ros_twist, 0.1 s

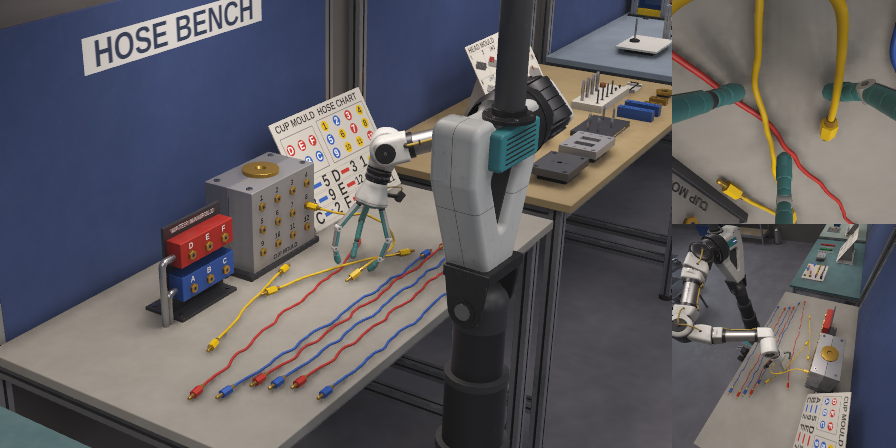R 537 -359 27, 13 25 -96, -61 79 12, 76, tips 0 -44 199, 39 22 199, -38 22 199. Base. Camera -831 1565 1159, 54 -74 -40, -80 -60 0

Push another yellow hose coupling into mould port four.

twist: {linear: {x: -0.022, y: 0.031, z: 0.004}, angular: {x: 0.01, y: 0.01, z: 0.35}}
gripper: {position: 0.069}
thumb: {thumb_x: 0.000, thumb_y: 0.056, thumb_z: -0.001}
index: {index_x: -0.038, index_y: -0.016, index_z: 0.002}
middle: {middle_x: 0.043, middle_y: -0.033, middle_z: 0.000}
cmd_vel: {linear: {x: 0.000, y: 0.000}, angular: {z: 0.00}}
